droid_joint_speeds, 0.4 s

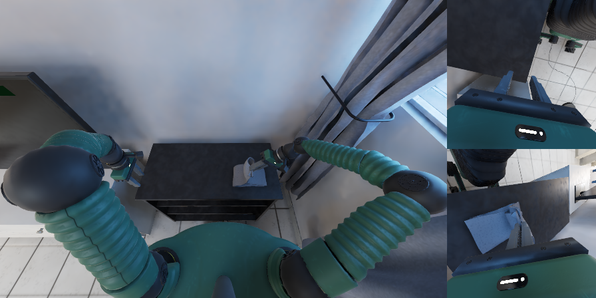R joints 61 56 60 108 -10 46 -4, 467 -150 904, 0 64 -76, 1 76 64, 5. L joints 9 20 -25 114 11 48 51, 393 392 943, 0 0 -100, -100 -2 0, 44. Torso joints 608. Base. Head 0 54. Camera 106 -1 1585, 58 0 -81, 0 -100 0

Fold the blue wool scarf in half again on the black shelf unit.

[0.21, 0.53, -0.13, -0.34, -0.02, 0.26, -0.45, 1.00, 0.00, 0.00, 0.00, 0.00, 0.00, 0.00, 0.00, 0.60, 0.000, 0.000, 0.000, 0.000, 0.00, 0.00]
